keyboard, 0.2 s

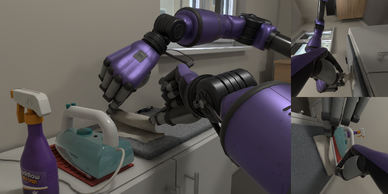R -116 214 877, -53 78 33, -40 11 -91, 0, tips 27 70 218, 30 92 221, 11 78 110, -18 75 98, -39 73 89. L 35 215 755, -67 48 57, -49 28 -82, 0, tips 26 -70 216, 30 -92 217, 11 -79 110, -18 -75 98, -39 -73 89. Camera 1112, 0 20 98, 100 1 0

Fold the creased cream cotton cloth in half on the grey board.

R> a4 f4 s3 i2 q2 L> a5 f4 s3 i2 l2
